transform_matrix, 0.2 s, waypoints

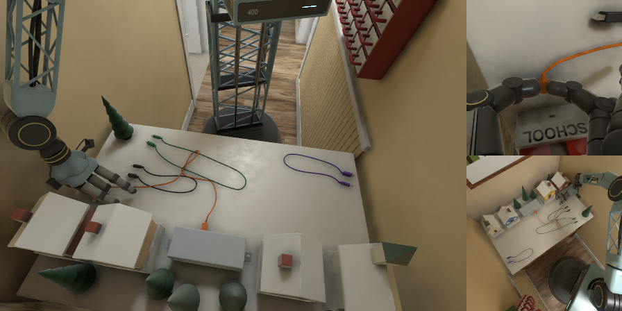R 552 -659 15, 18 8 -98, 45 88 15, 5, tips 0 -16 158, 30 110 168, 0 12 160, -30 112 167. Base. Camera 923 -321 676, -52 15 -84, 24 97 2
matrix: -0.874 0.453 0.176 0.552 0.471 0.878 0.081 -0.659 -0.118 0.154 -0.981 0.015; gripper: 0.005; thumb: 0.000 -0.016 0.158; index: 0.030 0.110 0.168; middle: 0.000 0.012 0.160; ring: -0.030 0.112 0.167
base: 0.000 0.000 0.000

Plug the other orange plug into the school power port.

matrix: -0.879 0.459 0.130 0.553 0.462 0.887 -0.004 -0.659 -0.117 0.057 -0.992 0.022; gripper: 0.000; thumb: 0.000 -0.009 0.154; index: 0.030 0.106 0.171; middle: 0.000 0.001 0.154; ring: -0.030 0.109 0.169
